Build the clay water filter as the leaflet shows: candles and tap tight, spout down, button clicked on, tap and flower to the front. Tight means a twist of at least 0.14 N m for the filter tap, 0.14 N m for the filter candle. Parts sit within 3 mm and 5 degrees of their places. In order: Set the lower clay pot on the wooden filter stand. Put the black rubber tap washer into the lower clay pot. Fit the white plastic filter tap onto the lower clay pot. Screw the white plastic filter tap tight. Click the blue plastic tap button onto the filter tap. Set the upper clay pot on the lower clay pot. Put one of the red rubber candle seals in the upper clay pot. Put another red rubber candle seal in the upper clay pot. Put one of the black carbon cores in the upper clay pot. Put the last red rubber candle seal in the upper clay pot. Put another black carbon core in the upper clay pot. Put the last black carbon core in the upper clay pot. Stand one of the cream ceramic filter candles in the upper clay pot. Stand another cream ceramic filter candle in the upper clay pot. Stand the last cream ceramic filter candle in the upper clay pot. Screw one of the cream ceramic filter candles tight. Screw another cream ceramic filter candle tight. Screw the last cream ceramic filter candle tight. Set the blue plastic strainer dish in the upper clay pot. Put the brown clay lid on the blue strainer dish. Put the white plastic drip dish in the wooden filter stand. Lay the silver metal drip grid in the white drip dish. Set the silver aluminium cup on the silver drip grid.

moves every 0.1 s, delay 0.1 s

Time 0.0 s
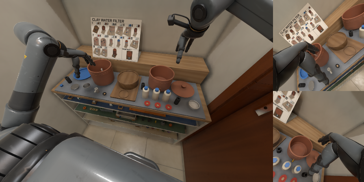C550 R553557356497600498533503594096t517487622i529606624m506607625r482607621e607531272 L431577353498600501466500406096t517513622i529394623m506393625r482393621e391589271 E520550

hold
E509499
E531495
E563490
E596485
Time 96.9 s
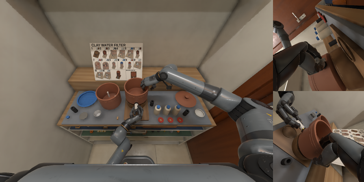C550 R524630365502597523400503499036t517520623i526573625m506574624r485573621e605577289 L501648332501500600400510501016t516472623i525439625m506439624r486457557e445620207 E500550

L500500503500501517500
L500500503500501518500
L500500503500500518500
L500500503500500518500
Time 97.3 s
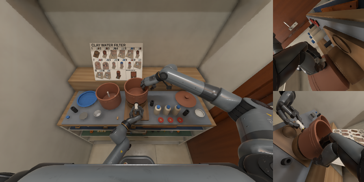C550 R524630365502597523400503499036t517520623i526573625m506574624r485573621e605577289 L501648332502501600401484502016t516472623i525439625m506439624r486457557e439620209 E500550

L500500503500500518500
L500500503500500518500i499513496m500509497
L500500503500500518500
L500500503500500518500
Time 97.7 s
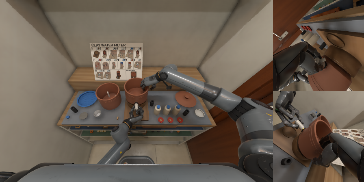C550 R524630365502597523400503499036t517520623i526573625m506574624r485573621e605577289 L501648332501501600409458502016t516472623i525439625m506439624r486457557e429621216 E500550

L500500503500500518500
L500500503500500518500
L500500503500501518500
L499500503500501518500
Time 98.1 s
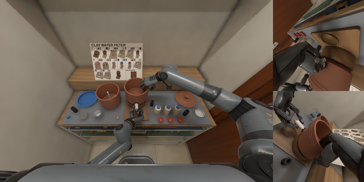C550 R524630365502597523400503499036t517520623i526573625m506574624r485573621e605577289 L500648332501502600424435502016t517472623i525439625m506439624r486457557e421620226 E500550

L500500503500500518500
L500500503500500518500e504502515
L500500503500500518500e506503513
L500500503500500518500e507503515
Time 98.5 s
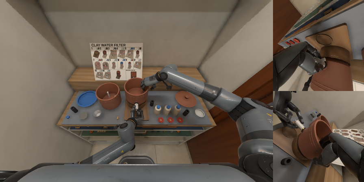C550 R524630365502597523400503499036t517520623i526573625m506574624r485573621e605577289 L500648332501502600444417502016t517472623i525439625m506439625r486457557e422621233 E500550

L500500503500499518500
L500501503500499518500
L500500503500500518500
L500500503500500518500
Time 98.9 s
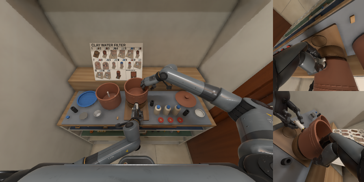C550 R524630365502597523400503499036t517520623i526573625m506574624r485573621e605577289 L500647332500502600468405502016t517472623i525439625m506439625r486457557e425622239 E500550

L499501503500500518500
L499500503500500518500
L499500503500500518500
L500500503500499518500
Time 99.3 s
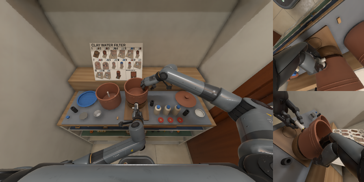C550 R524630365502597523400503499036t517520623i526573625m506574624r485573621e604577289 L499647332500502600494400502016t517472623i525439625m506439625r486457557e429623243 E500550

L499501503500499518500
L499501503500500518500
L499500503500500518500
L499500503500500518500
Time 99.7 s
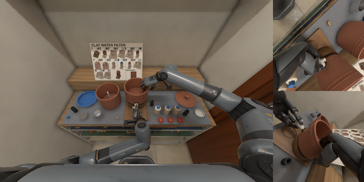C550 R524630365502597523400503499036t517520623i526573625m506574624r485573621e604577289 L499646332499502600521402502016t517472623i525439625m506439625r486457557e434623248 E500550

L499500503500500518500
L499500503500499518500
L499500502500499518500
L499500503500500518500
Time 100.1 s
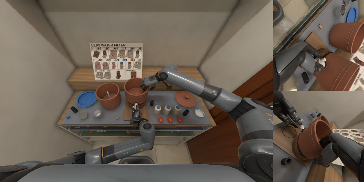C550 R524630365502597523400503499036t517520623i526573625m506574624r485573621e604577289 L499646332498502600546411503016t517472623i525439625m506439625r486457557e439623252 E500550

L499500503500500518500
L499500502500500518500
L499500503500500518500
L499500503500499518500
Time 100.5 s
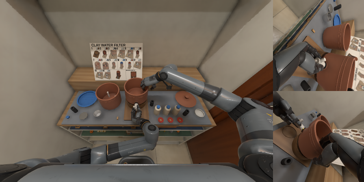C550 R524630365502597523400503499036t517520623i526573625m506574624r485573621e604577289 L500646332498502600568427503016t517472623i525439625m506439625r486457557e443622256 E500550

L499500502500499518500
L499500503500500518500
L499500503500500518500
L499500502500500518500
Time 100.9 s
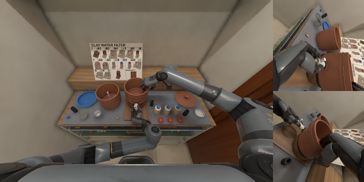C550 R523630365502597523400503499036t517520623i526573625m506574624r485573621e604577289 L500645332497501600585448503016t517472623i525439625m506439625r486457557e446622259 E500550

L499500503500500518500
L499500503500500516500
L499500502500500514500
L499500502500500511500
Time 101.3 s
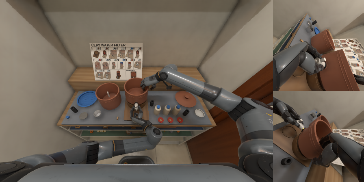C550 R523630365502597523400503499036t517520623i526573625m506574624r485573621e604577289 L500645332497501600596471503016t517472623i525439625m506439625r486457557e449621261 E500550

L499500502500499508500m500510495
hold
hold
Lt501483495i499510497m500507497
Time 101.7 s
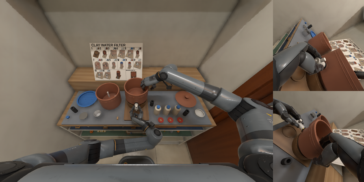C550 R524630365502597523400503499036t517520623i526573625m506574624r485573621e604577289 L500645332496501600598480504017t516472623i525439625m506439624r486457557e450620262 E500550

Lt500494499i500503499m500503499
Lt500501500i500499500m500499500
Lt500501500i500499500m500499500
Lt500501500i500498500m500498500
Lt500502500i500498500m500498500
Lt500505500i501493500m500493500r500501502
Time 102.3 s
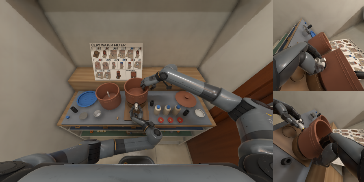C550 R524630365502597523400503499036t517520623i526573625m506574624r485573621e605577289 L500645332496501600598480504022t516475623i525437625m506437624r486457557e450620262 E500550

Lt501511500i501487500m500488500r500501505
L500500500t501515500i502483500m500484500r500501505
Lt500517500i502482499m500483500r500501506
Lt500517500i502483499m500482500r500501505
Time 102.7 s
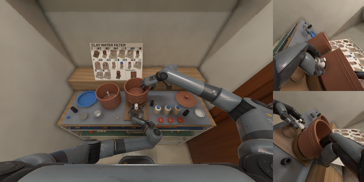C550 R524630365502597523400503499036t517520623i526573625m506574624r485573621e605577289 L500645332496501600598480504053t517490624i527419625m506420625r487459562e450620262 E500550

Lt500510500r500501504
Lt500504500
Li500498500r500500501
L500500500500501499500
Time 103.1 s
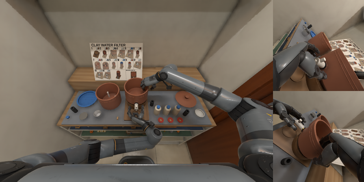C550 R524630365502597523400503499036t517520623i526573625m506574624r485573621e605577289 L500645332496501600598480504074t517499624i528408624m506408625r487460566e450620262 E500550

L500499499499502495500
L499499498499503491500
L499500498499502488500
L499500499500500486500
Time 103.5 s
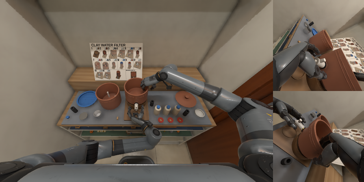C550 R524630365502597523400503499036t517520623i526573625m506574624r485573621e605577289 L500645332500502600595468501075t517499624i528408624m506408625r487460566e447621261 E500550

L499500500500500480500
L500500500500500473500
L500501500500500467500
L499501500500500464500
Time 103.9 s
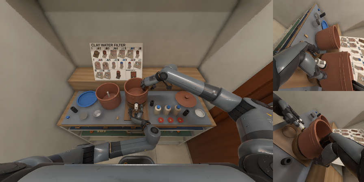C550 R524630364502597523400503499036t517520623i526573625m506574624r485573621e604577289 L499646332500502600575433501075t517499624i528408624m506408625r487460566e442622256 E500550

L499501499500500462500
L500501499500501461500
L500500500500501462500
L500500500500500462500
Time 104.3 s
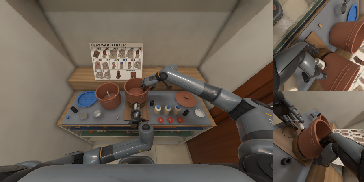C550 R524630365502597523400503499036t517520623i526573625m506574624r485573621e605577289 L499646332501501600525403500075t517499624i528408624m506408625r487460566e433623248 E500550

L500501499500500462500
L500501499500501462500
L500500500500501461500e477494476
L500501500500501461500
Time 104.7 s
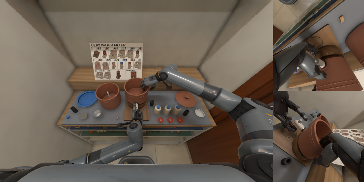C550 R524630365502597523400503499036t517520623i526573625m506574624r485573621e605577289 L499647332501499600465406500075t517499624i528408624m506408625r487460566e422621239 E500550

L500501500500501462500
L501500500500501462500
L502500500501500462500e517502453
L502501500501501463500e549505437
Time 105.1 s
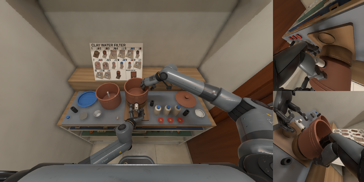C550 R524630364502597523400503499036t517520623i526573625m506574624r485573621e605577288 L500647332500498600418442499075t517499624i528408624m506408625r487460566e422620223 E500550

L501503498500501467500e571501438
L499504498500501472500e570495456
L499502500501500478500
L500502500500500484500
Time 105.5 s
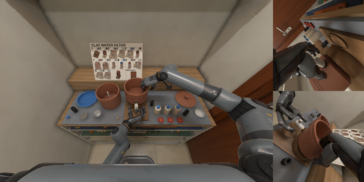C550 R523630365502597523400502499036t517520623i526573625m506574624r485573621e604577289 L500648332500498600402483500075t517499624i528408624m506408625r487460566e448619205 E500550

L499500501500499491500
hold
hold
Lt500498500i500503500m500502500
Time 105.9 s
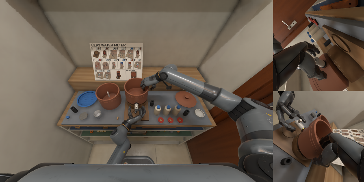C550 R524630365502597523400503499036t517520623i526573625m506574624r485573621e605577289 L501648332499498600400491499075t517499624i528408624m506408625r487460566e452619204 E500550

Lt500495500i499506500m500505500
hold
Lt500495500i499506500m500505500
Lt500496500i499506500m500505500
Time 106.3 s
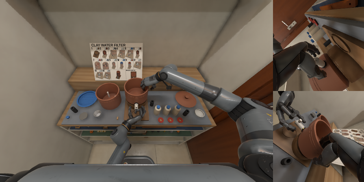C550 R524630364502597523400503499036t517520623i526573625m506574624r485573621e605577289 L501648332499498600400490499064t517494624i527414624m506413625r487460566e452619204 E500550

Lt500496500i499506500m500505500
Lt500496500i499505500m500505500
Lt500496500i500505500m500505500
Lt500496500i500505500m500505500
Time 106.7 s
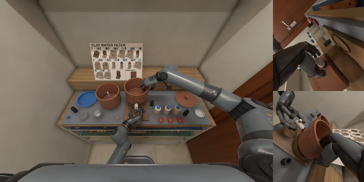C550 R524630365502597523400503499036t517520623i526573625m506574624r485573621e605577289 L501648332499498600400490499053t517490624i526421624m506419625r487460566e452619204 E500550

Lt500496500i500505500m500505500
Lt500496500i500505500m500505500
Lt500496500i500505500m500505500
Lt500496500i500504500m500505500
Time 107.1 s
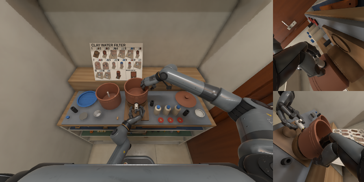C550 R524630365502597523400503499036t517520623i526573625m506574624r485573621e605577289 L501648332499498600400490499042t517485624i526427624m506425625r487460566e452619204 E500550

Lt500496500i500504500m500505500
Lt500495500i500504500m500505500
Lt500495500i500504500m500505500
Lt500495500i500504500m500505500
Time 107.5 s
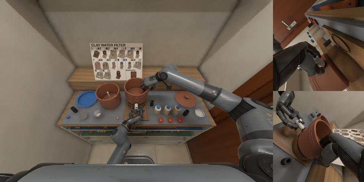C550 R524630365502597523400503499036t517520623i526573625m506574624r485573621e605577289 L501648332499498600400490499032t517480624i525432624m506431625r487460566e452619204 E500550

Lt500495500i500504500m500505500
Lt500495500i500504500m500505500
Lt500495500i500504500m500505500
Lt500495500i500505500m500500499
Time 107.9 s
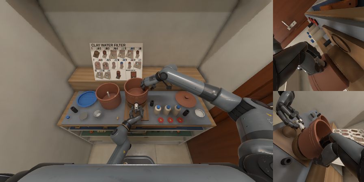C550 R524630365502597523400503499036t517520623i526573625m506574624r485573621e604577289 L501648332499498600400490499022t517474624i525436625m506436625r487460566e451619204 E500550

Lt500495500i500499500
Lt500493498i500503499m500505498
Lt501486496i499507498m500509498r500500497
Lt501485495i499510497m500511497
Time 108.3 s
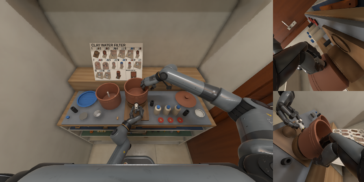C550 R524630365502597523400503499036t517520623i526573625m506574624r485573621e605577289 L501648332499498600400490499019t517472623i525437625m506436625r487460566e452619204 E500550

Lt501485495r500500497
Lr500500497
Lt501484496r500500497
Lr500500497
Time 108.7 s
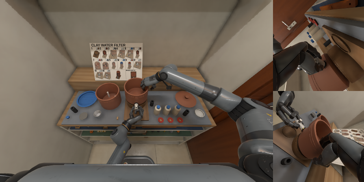C550 R524630364502597523400503499036t517520623i526573625m506574624r485573621e604577289 L501648332499498600400490499018t517472623i525438624m506437625r487460562e451619204 E500550

hold
Lr500499497
hold
hold
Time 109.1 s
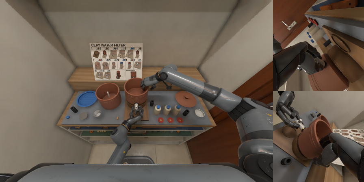C550 R524630364502597523400503499036t517520623i526573625m506574624r485573621e604577289 L501648332499498600400490499018t517472624i525438624m506437625r487459558e451619204 E500550

Lr500499498
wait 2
L500500500500500503500
L500500501500500506500
L500500501500500507500
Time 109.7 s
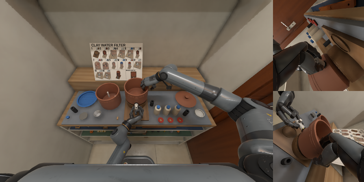C550 R524630365502597523400503499036t517520623i526573625m506574624r485573621e604577289 L501648332499498600401486499018t517472624i525438624m506437625r487458556e450619204 E500550

L500500501500500508500
L500500501500501512500r500499500
L500500501500501516500t502483495m500510497
L500500501500500520500t502480494i499509497m500511496
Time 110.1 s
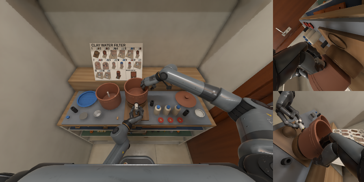C550 R524630365502597523400503499036t517520623i526573625m506574624r485573621e604577289 L501648332500498600405468500017t517472624i525438624m506438625r486457556e441620208 E500550

L500499501500500522500t502478493i499510497
L499499501500500523500t501477492i499511496m500511495e441495557
L498500501500500524500e465494548
L499500501500500524500m500512495e482496538
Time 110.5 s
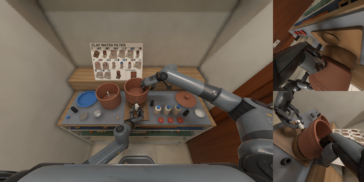C550 R524630364502597523400503499036t517520623i526573625m506574624r485573621e605577288 L500648332501498600422438499016t518471623i525438624m506438625r486457556e418619228 E500550

L500500500500500524500
L500500500500500523500
L500500500499500523500t500480494i499510497m500511496
L500500500499500523500t501478493i499511497m500512495
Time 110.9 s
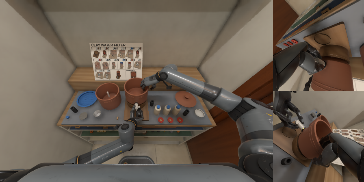C550 R524630365502597523400503499036t517520623i526573625m506574624r485573621e605577289 L500647332501499600449414500017t518471623i525439624m506438625r486457556e417619240 E500550

L500500500500500523500t500484495i499507498m500509496
L500500500500499523500
L500500501500499523500t500482494i499508497m500510496
L500500500500500523500t500484496i500507498m500509497
